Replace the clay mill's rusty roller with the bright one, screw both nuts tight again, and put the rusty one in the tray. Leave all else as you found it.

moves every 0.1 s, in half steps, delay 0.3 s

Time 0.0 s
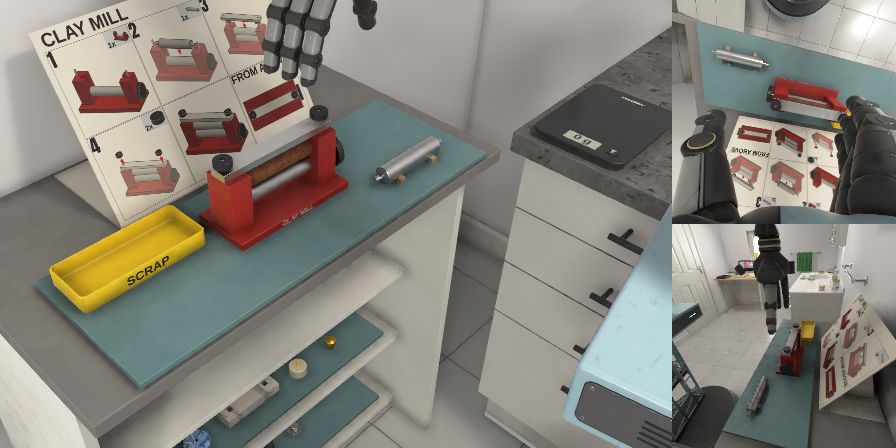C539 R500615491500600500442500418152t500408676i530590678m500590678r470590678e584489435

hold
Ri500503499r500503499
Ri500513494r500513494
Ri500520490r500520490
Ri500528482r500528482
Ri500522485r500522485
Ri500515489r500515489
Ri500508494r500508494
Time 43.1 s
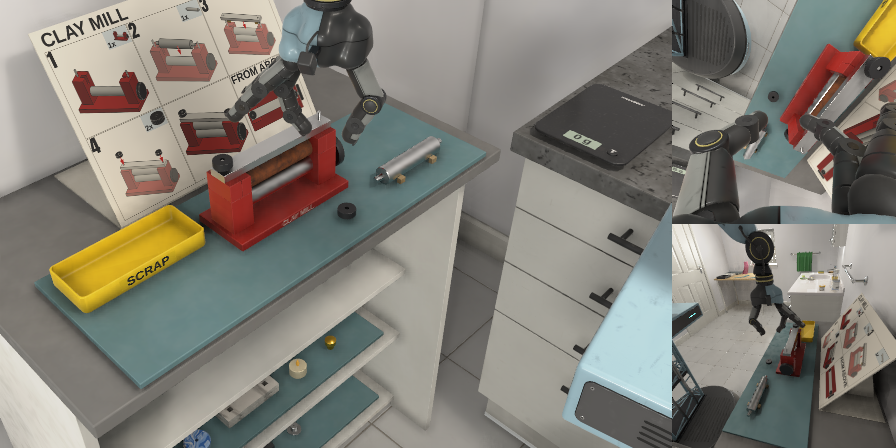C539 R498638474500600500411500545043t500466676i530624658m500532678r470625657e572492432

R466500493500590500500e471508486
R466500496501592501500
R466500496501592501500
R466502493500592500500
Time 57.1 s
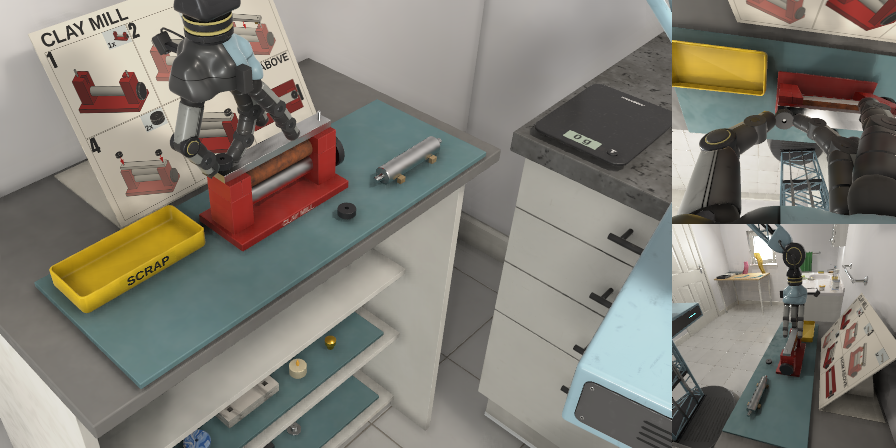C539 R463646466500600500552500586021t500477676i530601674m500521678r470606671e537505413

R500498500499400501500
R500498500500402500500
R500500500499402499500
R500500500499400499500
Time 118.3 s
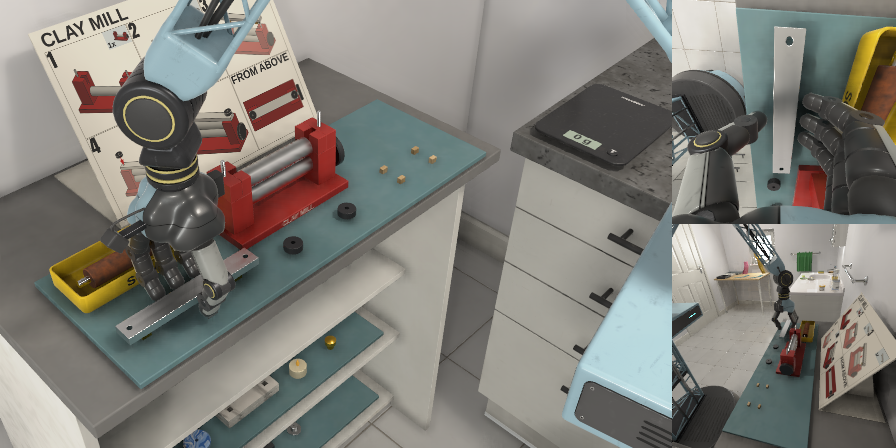C539 R456672428500600500429500570040t500467676i530530678m500530678r470530678e528513417

Rt500513496i500493498m500493498r500493498
Rt500522491i500486496m500486496r500486496
R500498500t500522491m500486496r500487496
R500490500i500487496r500487496
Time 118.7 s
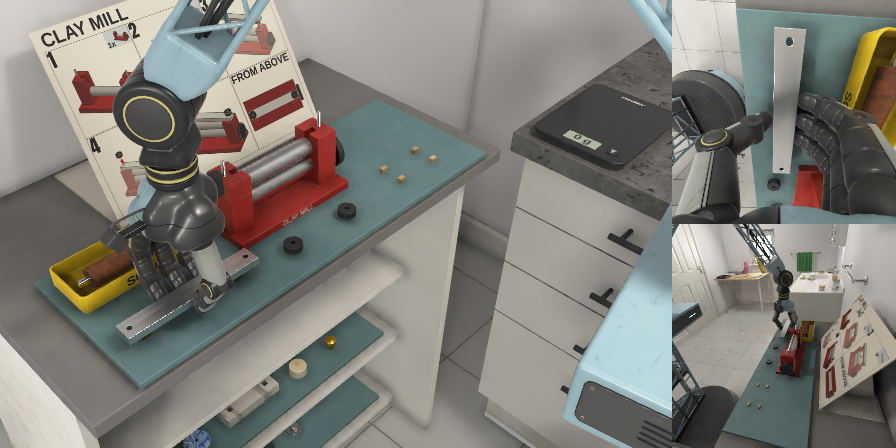C539 R455672428500600500429500570027t500475675i530525678m500525678r470525678e528513417

R499482501
R499470501
R499466501
R500464500
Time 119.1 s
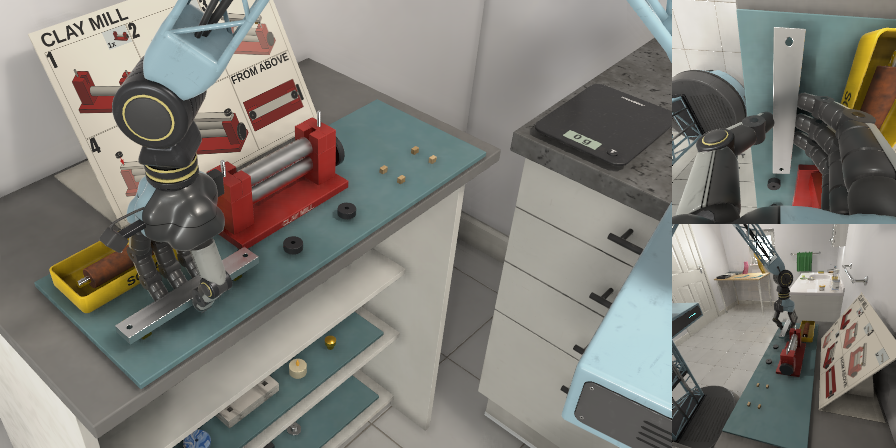C539 R455670428500600500429500570024t500476675i530523678m500523678r470523678e529513416

R501470501
R501482501
hold
hold
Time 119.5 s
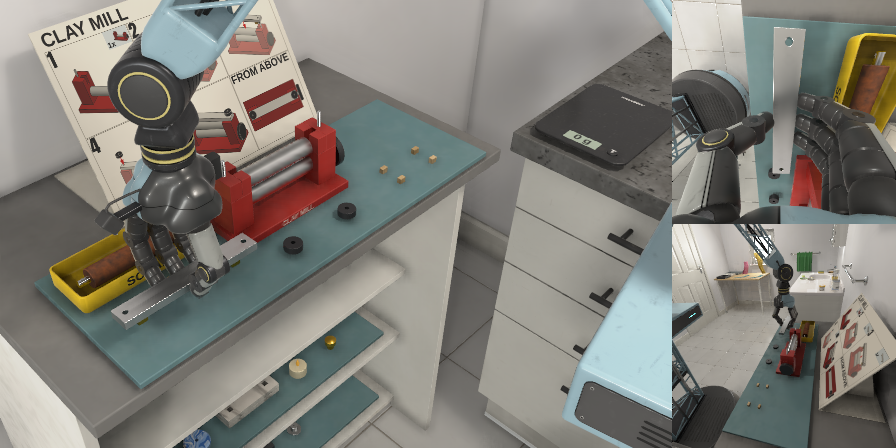C539 R455664428500600500429500570024t500476675i530523678m500523678r470523678e532509416

R500482500
R501462499
R501432499
R504414504
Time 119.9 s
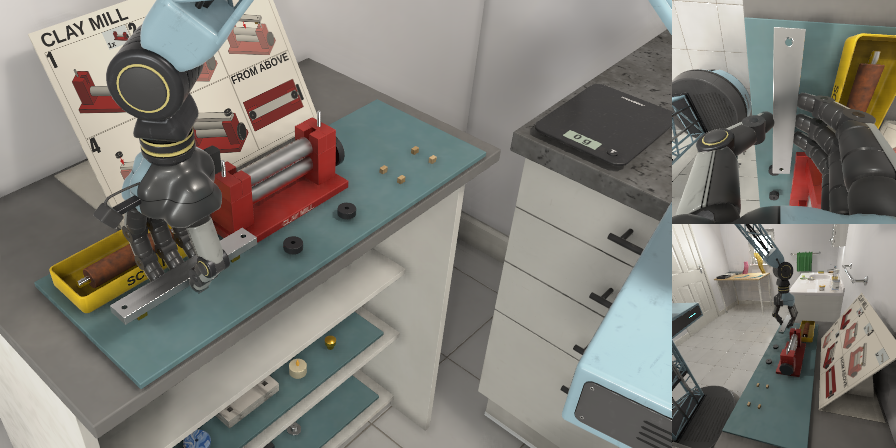C539 R455663428500600500429500570024t500476675i530523678m500523678r470523678e533509416

R515398527
R531398556
R544428590
R552468613
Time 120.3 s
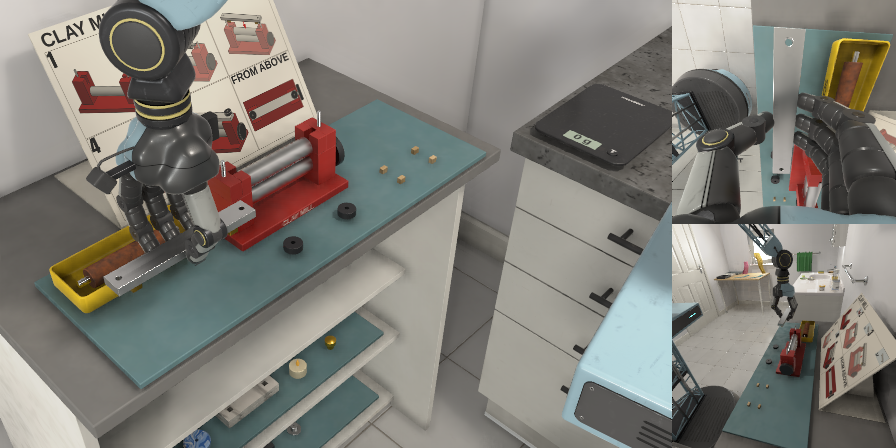C539 R456646430500600500429500570024t500476675i530523678m500523678r470523678e542501414

R554496619
R552500616
R548498606
R542498597501502499500
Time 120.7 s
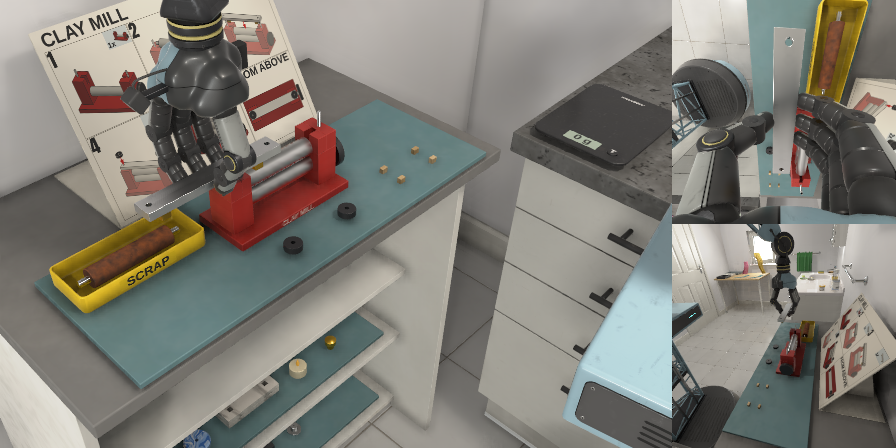C539 R466637451500600500429500570024t500476675i530523678m500523678r470523678e552497420

R536498587
R532498577
R526504566
R524514554
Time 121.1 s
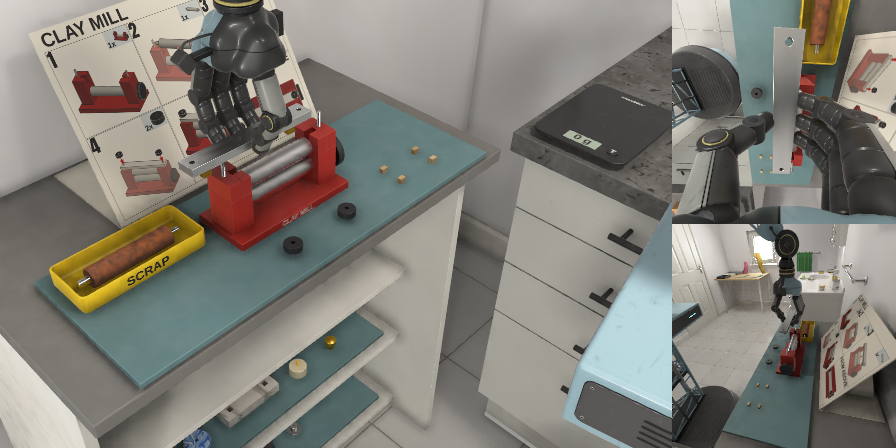C539 R475637471500600500429500571024t500476675i530523678m500523678r470523678e555497428

R516524534
R509530519
R504524504
R501516501
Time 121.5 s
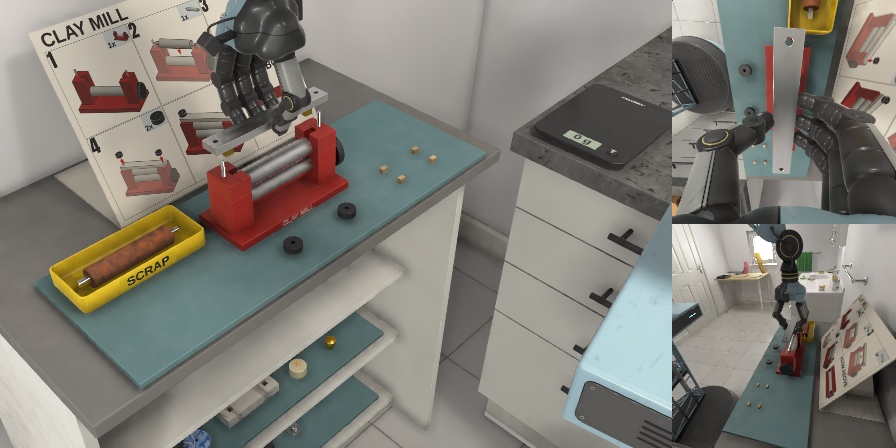C539 R479640482500600500429500571024t500476675i530523678m500523678r470523678e556499434

R500508500
R500502500
hold
hold
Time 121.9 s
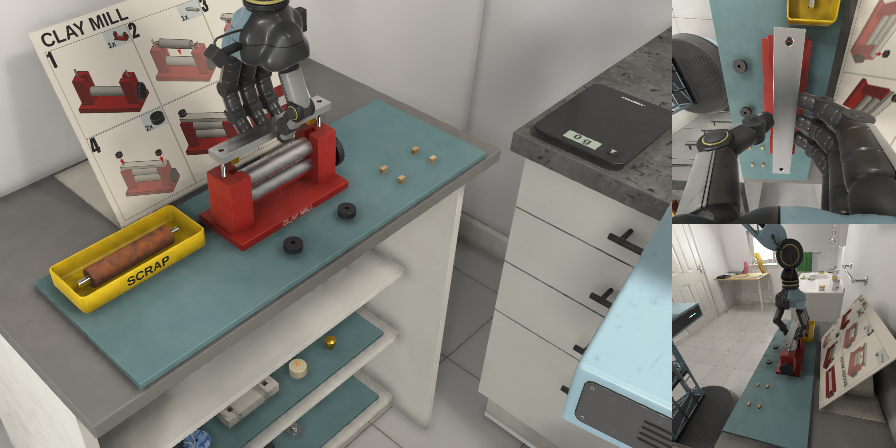C539 R480644483500600500429500571024t500476675i530523678m500523678r470523678e554501435

hold
R500502500
R500504500
R500506500
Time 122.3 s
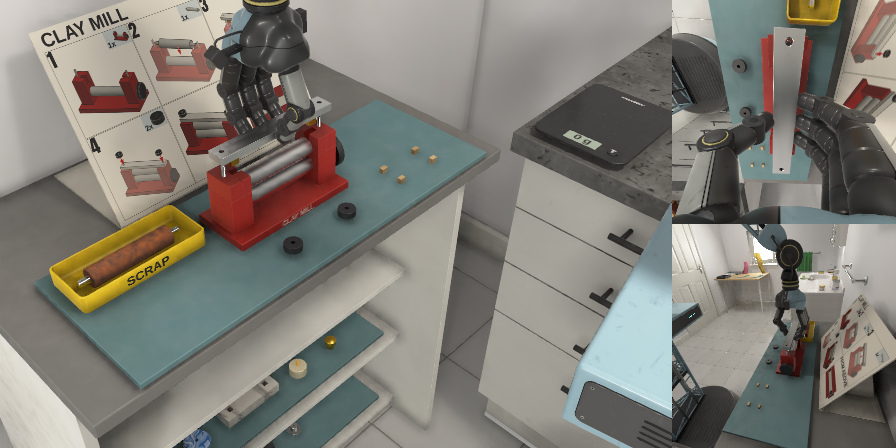C539 R480644483500600500429500571024t500476675i530523678m500523678r470523678e554501435

R500504500
R501504499
R501506499
R500506500
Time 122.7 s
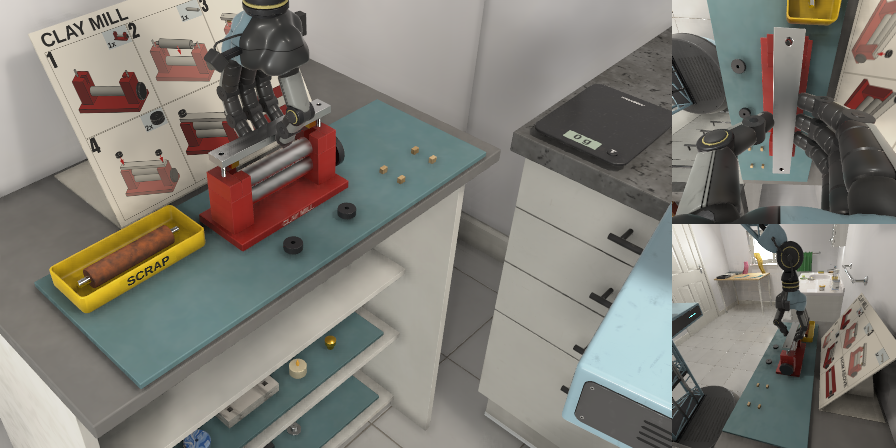C539 R480645483501600500429500571024t500476675i530523678m500523678r470523678e553501435

R500504500
hold
hold
hold
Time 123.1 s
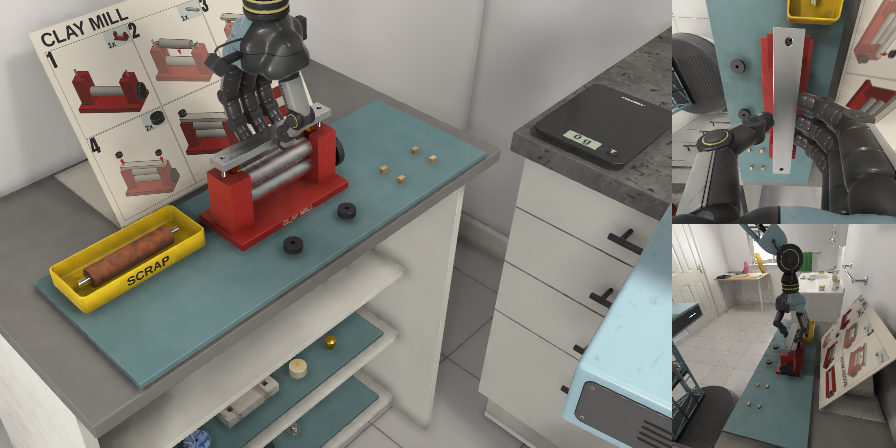C539 R480647483501600500429500571024t500476675i530523678m500523678r470523678e553502436

R500504500
R500512500
R500518500
R500520500
R501516499
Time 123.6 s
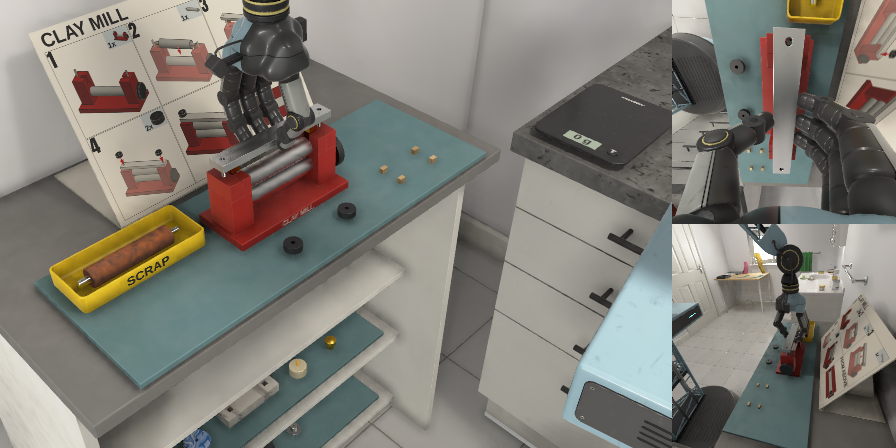C539 R480648483500600500429500571024t500476675i530523678m500523678r470523678e552502436

R501512499
hold
hold
R500504500t500513496i500495499m500491498r500495499
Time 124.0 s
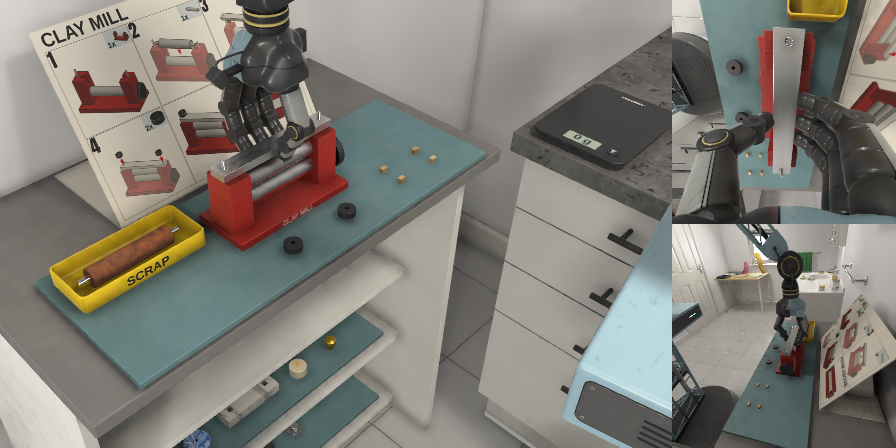C539 R480651483500600500429500571024t500476675i530523678m500523678r470523678e551504437

Rt500497505i500516505m500509504r500515505
Rt500466509i500556504m500536507r500555504
R500504500500498500500t500448506i500583491m500557503r500583491
Rt500443499i500575481m500552498r500575482
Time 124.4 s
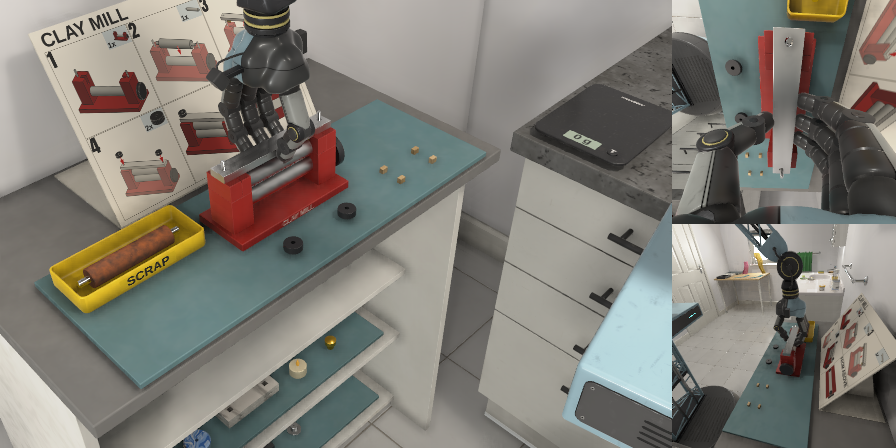C539 R480651483500600501429500571026t500475676i530525679m500524679r470525679e551503437

Rt500457493m500537493r500545481
Rt500474493i500519489r500520487
Rt500486495i500513491r500515489
Rt500495498i500510492r500511491
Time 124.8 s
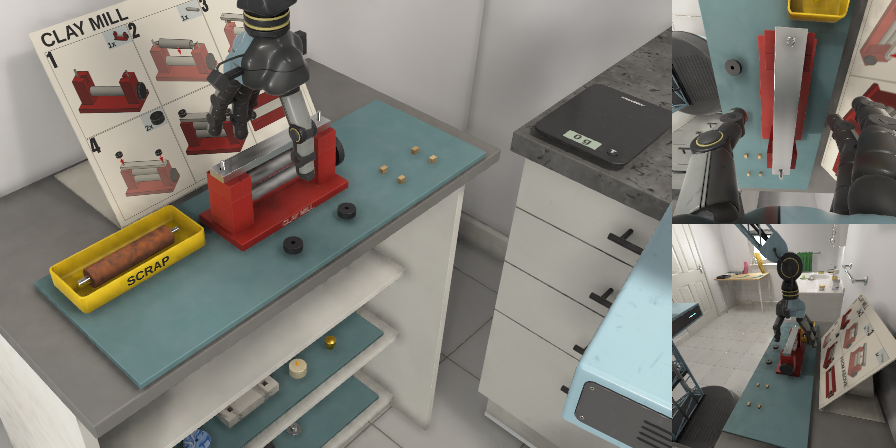C539 R480652483500600501429500570137t500421681i530609669m500582681r470609669e551504437

R500492500t500500498i500508493m500498499
R497476500t500505499m500494500r500502498
R500462500500494500500t500507499m500491500
R503456500500484500500t500509500m500490500
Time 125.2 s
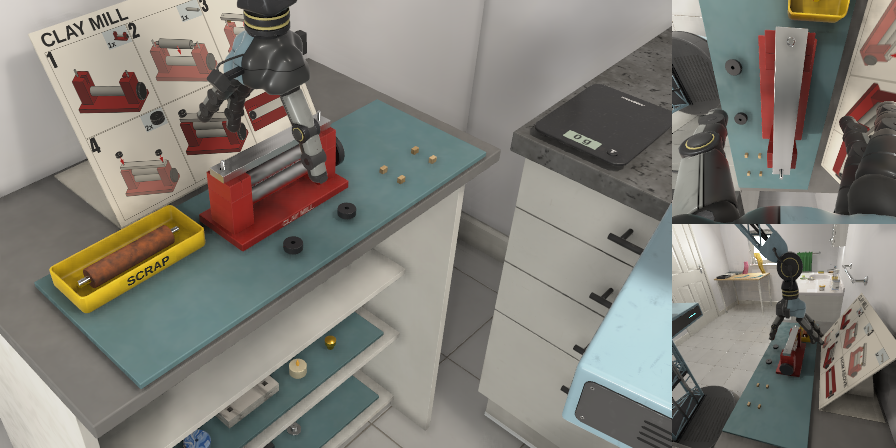C539 R480651483500600500429500570152t500410677i530622659m500589678r470622660e551503437

R517458498500460500500t500510500m500489500
R536460491500432500500t500509500m500489500
R554470485500412500500t500507499m500489499
R561484481499408499500t500506499m500489499
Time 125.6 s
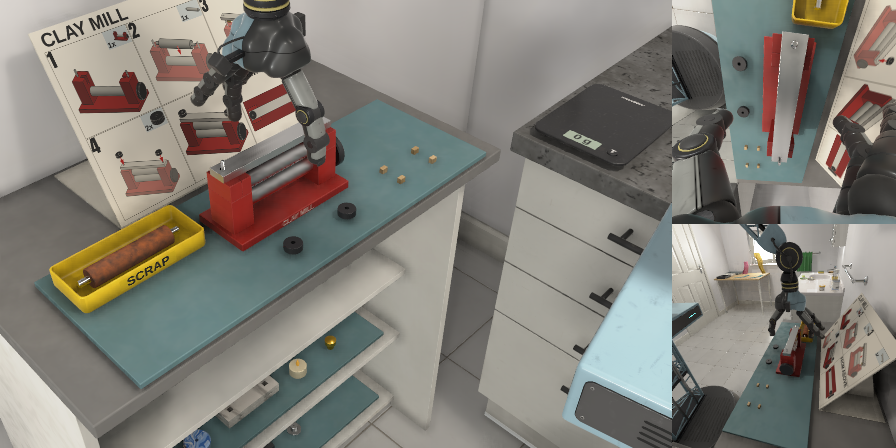C539 R481643483500600501420499560134t500420676i530624657m500577679r470622660e556500435

R566498479499408499500t500506500m500489500
R566512479499408499500t500507500m500489500e555484514
R566518482499408499500t500508500m500489500
R557530488499412499500t500509500m500489500
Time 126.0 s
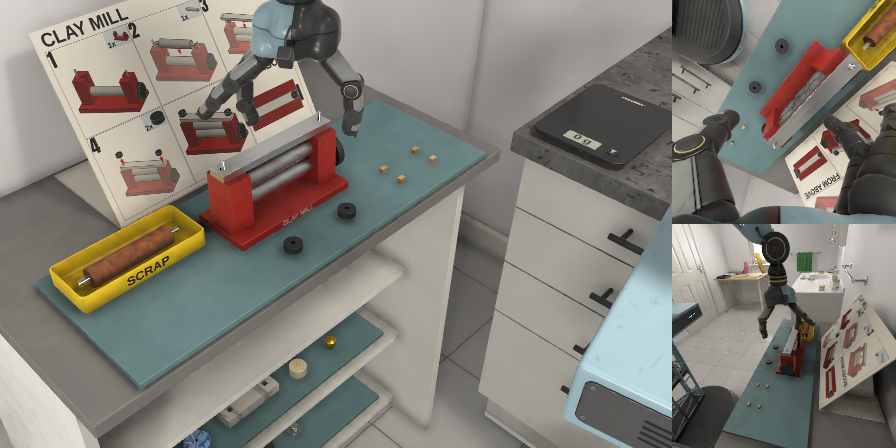C539 R492640479500600501400500500112t500428676i530624657m500564678r470622659e568494436

R544540489499418499500t500509500m500489500
R530554494500438500500t500509500m500488500
R517564498500466500500t500509500m500488500
R509570497t500509500m500488500
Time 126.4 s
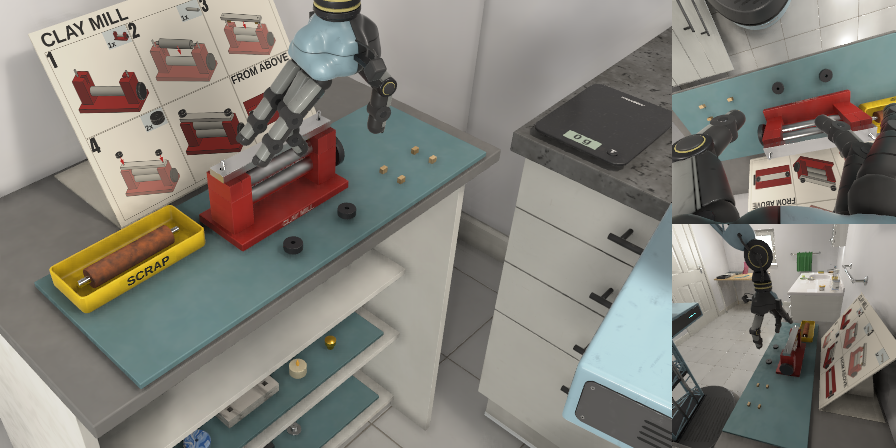C539 R504645476500600500419500441091t500437676i530624657m500551678r470622659e576493440

R503572497500498500500t500509500m500489500
R501566499t500509500m500495500
R503556500t500510500m500496500
R500540500t500511500m500498500
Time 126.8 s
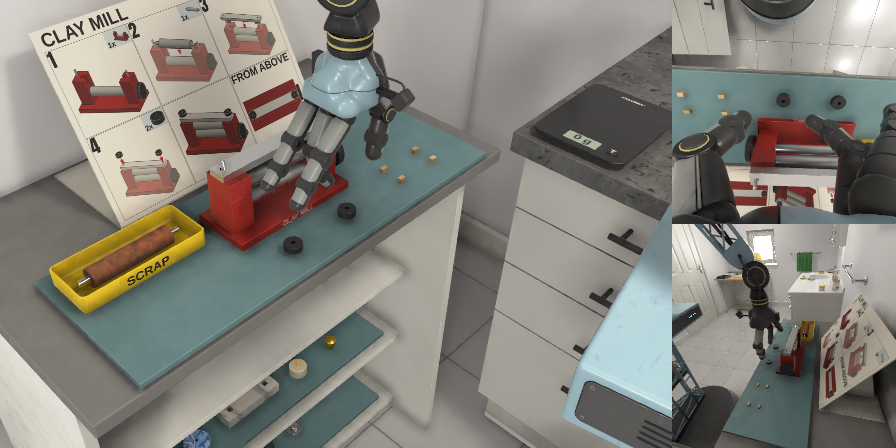C539 R507659475500600500429500429068t500446676i530624657m500537678r470622659e571498447

R501526499t500512500
R500514500t500503500
Rt500506499i500497502m500489498r500501499
R500500500t500502500i500501500m500499500r500503497
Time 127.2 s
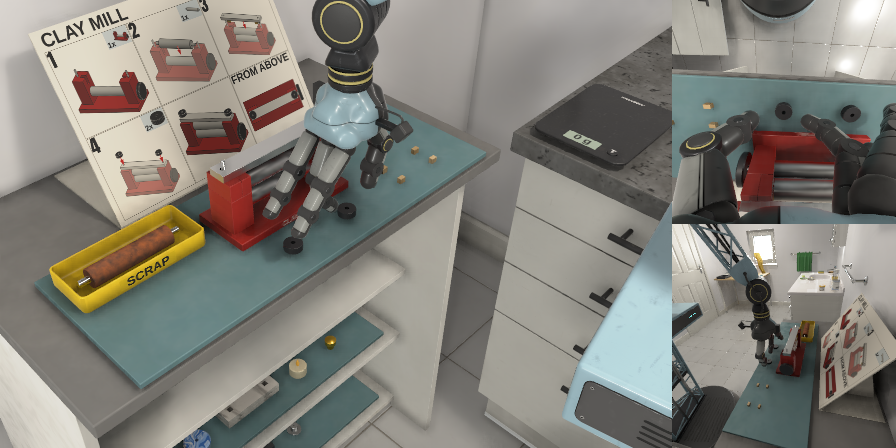C539 R507668476500600500429500429053t500457676i530624657m500533678r470622659e566503452

Rt500505500
Rt500504500i500502499m500505501r500504496
R500504500
R499514501t500502500r500505496
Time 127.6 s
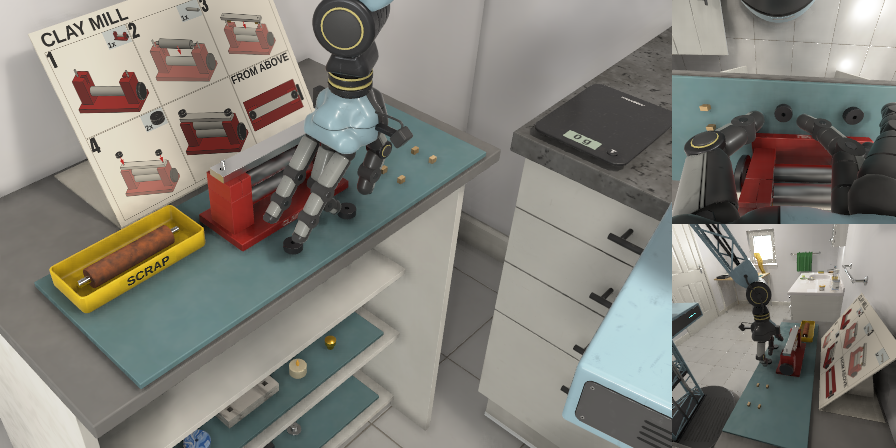C539 R507669475500600500429500429045t500462676i530625657m500530678r470621660e566503452

R499522501r500503497
R500522500
R501518499t500504500m500496500r500501499
R501512499t500505500m500495500
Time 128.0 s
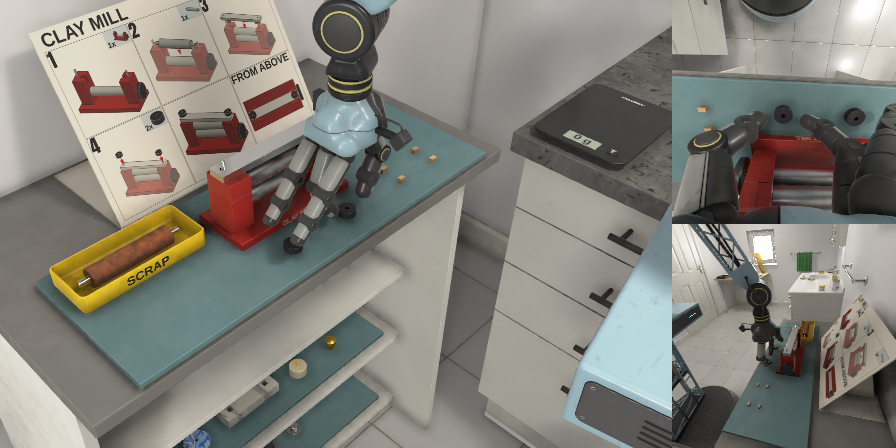C539 R507671476500600500429500429044t500465676i530625657m500532678r470624658e564505453

R500506500t500505500
Rt500505500m500495500
R500500500t500505500m500495500
Rt500505500m500495500
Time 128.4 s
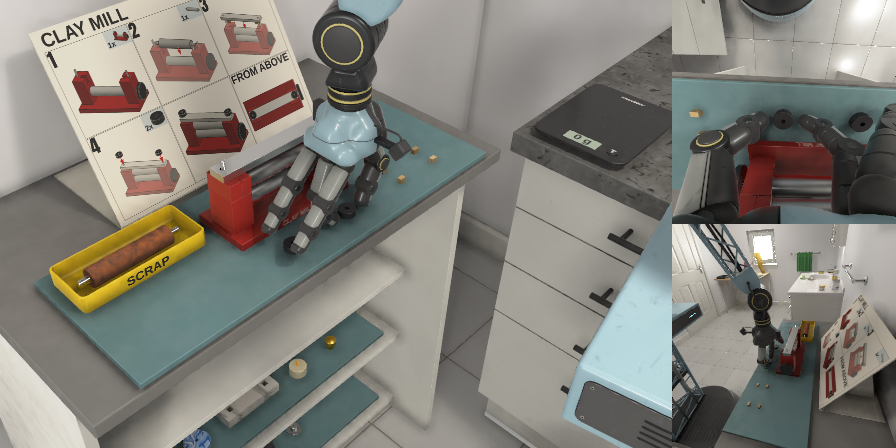C539 R507674476500600500429500429036t500469676i530625657m500528678r470625657e562506454

R500496500t500505500m500495500
R500486500t500505500m500495500
R501476501t500505500m500495500
R500468503t500503499i500499501m500494498r500499501
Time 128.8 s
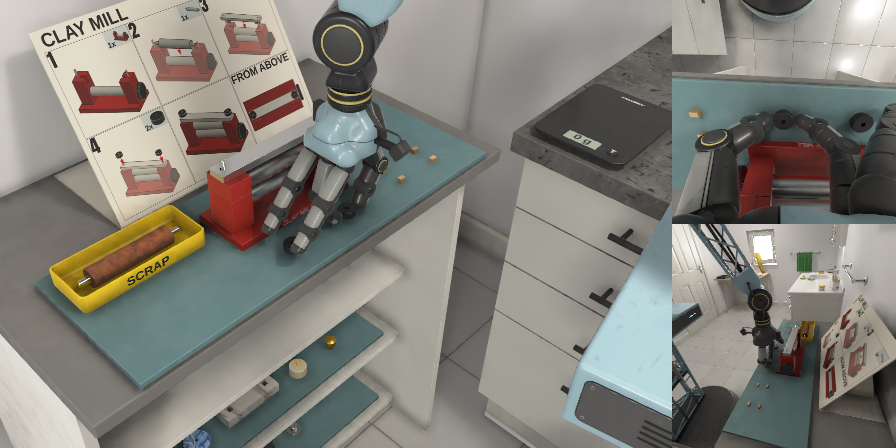C539 R507674476500600500429500429026t500474676i530625657m500523678r470625657e562506454

R501468501t500508497i500496504m500487495r500494505
R500470500t500512495i500492507m500479491r500493506
R501480499t500513495i500491508r500493506
R501490499t500514495i500492507m500479492r500492506
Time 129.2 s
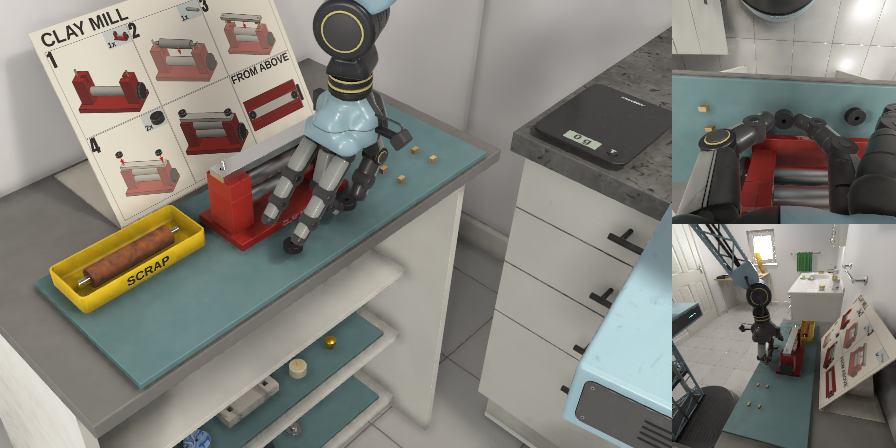C539 R507668476500600500429500429023t500475676i530624658m500521678r470624658e566503452

R500498500i500491507r500492506
Ri500493505r500492506
Ri500495503r500492505
R500494500i500498501r500492505
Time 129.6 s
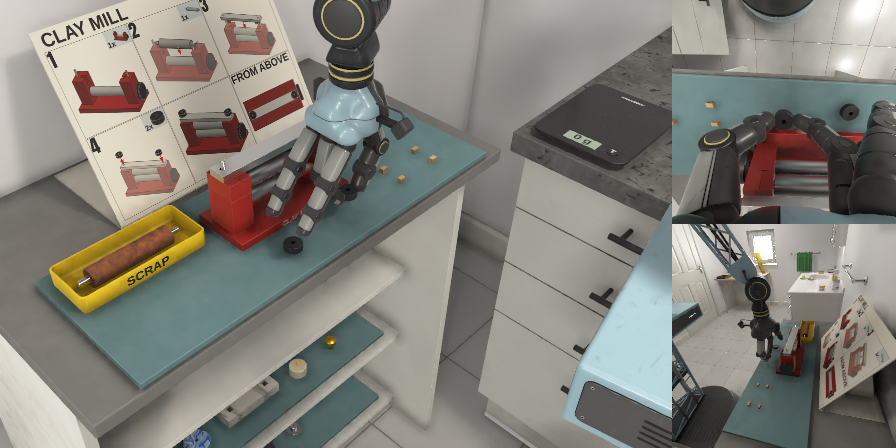C539 R507666476500600500429500429021t500476676i530614666m500521678r470614666e568501450

R500482500500498500500
R500468500500482500500i500503498r500493504
R501458501500460500500
R500448503500436500500
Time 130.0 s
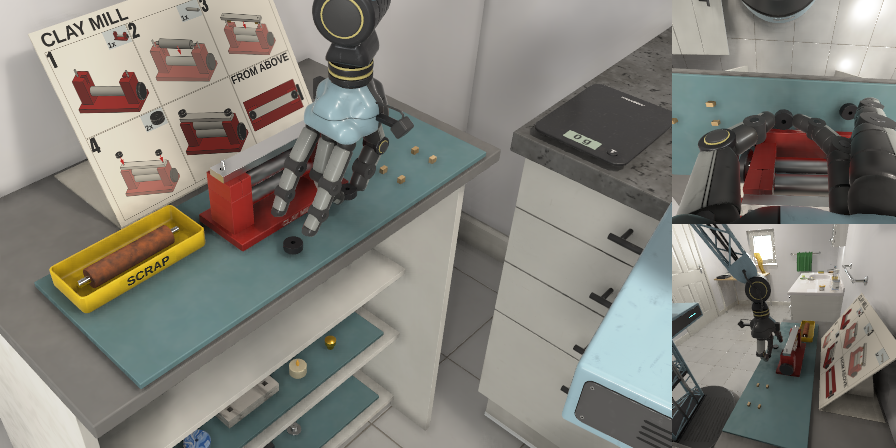C539 R507664476500600500430500429021t500476676i530604673m500521678r470605671e568501450

R498436504499420499500r500496502
R494432508499412499500
R491436520500412500500
R488440531500412500500
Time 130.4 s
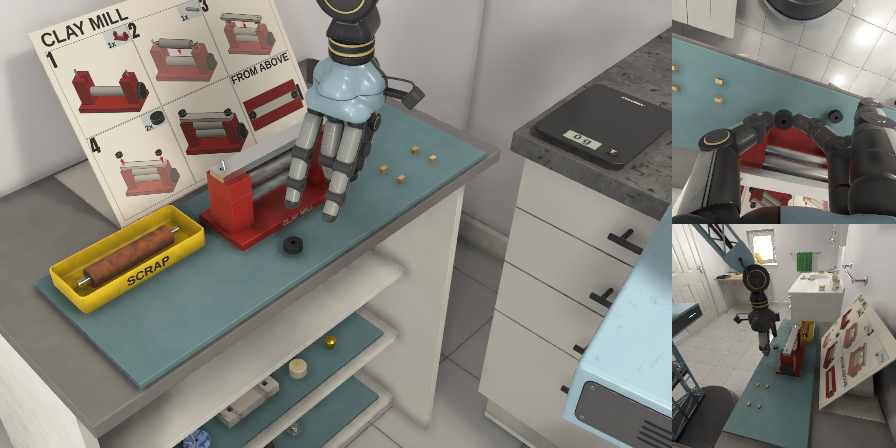C539 R507654476500600500464500407021t500476676i530604673m500521678r470600674e577497449

R483452543499412499500
R474466554499410499500r500498500
R470484561499410501500
R471494560499414501500
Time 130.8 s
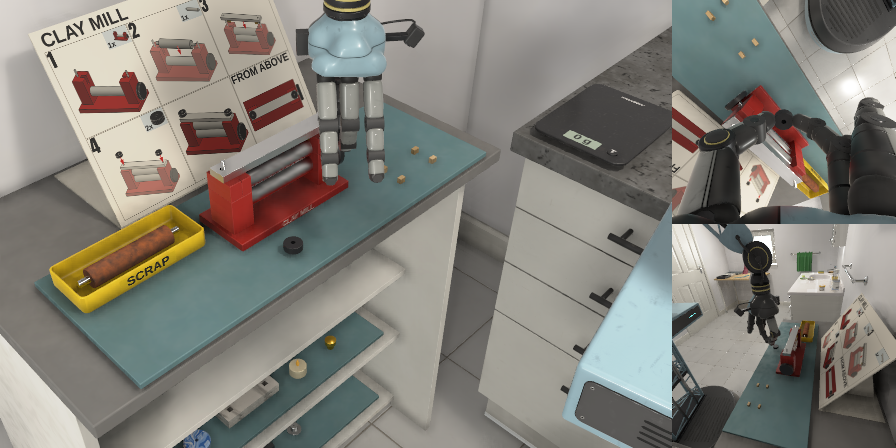C539 R505641482500600500526500403021t500476676i530604673m500521678r470598675e587496453

R476498553500422500500r500499501
R477500549500432500500
R482504536501448501500e513538551
R488510525501466501500e517540550
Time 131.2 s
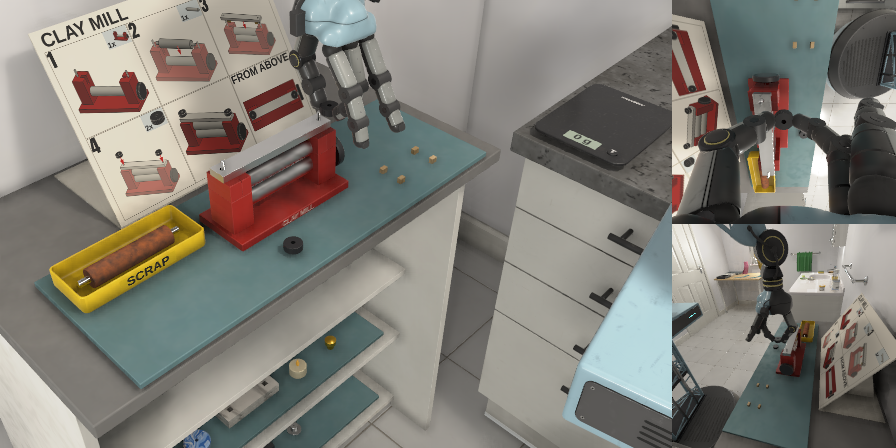C539 R499639493501600499577499436021t500476676i530604673m500521678r470596675e590504466

R493514513501482501500e513532537
R497514506
R500508500500498500500
R501504499500500500500
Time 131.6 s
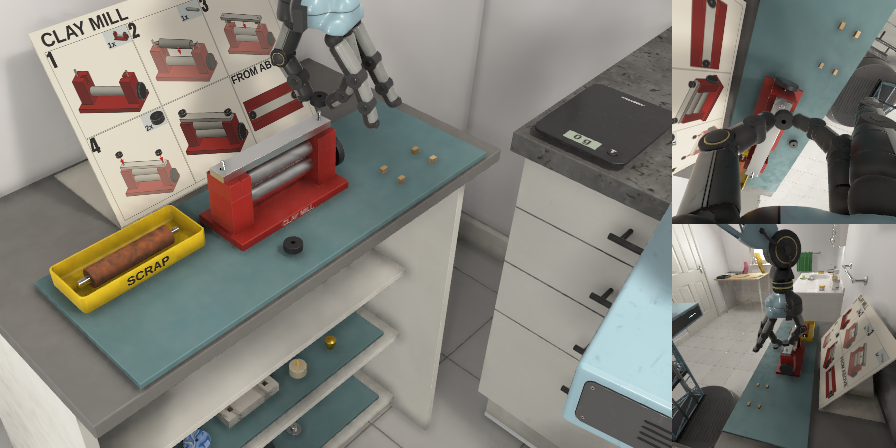C539 R496641499500600500592500460021t500476676i530604673m500521678r470595677e592512476

hold
R500500500
hold
R501502501
